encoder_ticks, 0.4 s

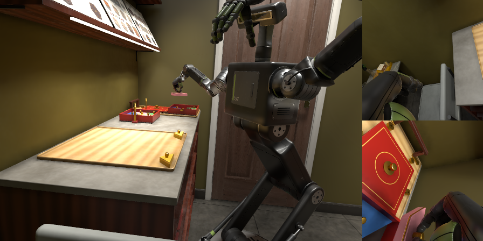R joints 130 115 -78 56 41 -69 -42, 27 -913 1031, -36 -39 -85, 74 -67 -1, 1, tips 16 35 124, 16 57 125, 7 45 62, -10 43 56, -22 41 51. L joints 7 130 38 113 122 -78 43, 340 253 1276, 0 0 -100, -100 0 0, 96, tips 15 12 123, 21 -106 124, 4 -106 125, -13 -107 122, -28 -104 102. Torso joints 404. Base. Camera 705 789 1196, -38 -90 -22, -93 38 4
3531,3361,1160,2680,2513,1258,1566,1,16,35,124,16,57,125,7,45,62,-10,43,56,-22,41,51,2130,3527,2479,3336,3437,1159,2537,96,15,12,123,21,-106,124,4,-106,125,-13,-107,122,-28,-104,102,404,0,0,2048

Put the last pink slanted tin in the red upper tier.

3550,3370,1116,2549,2526,1382,1522,1,17,47,120,18,46,121,6,45,62,-11,43,56,-21,41,51,2129,3527,2479,3336,3436,1159,2536,96,15,12,123,21,-106,124,4,-106,125,-13,-107,122,-28,-104,102,404,0,0,2048
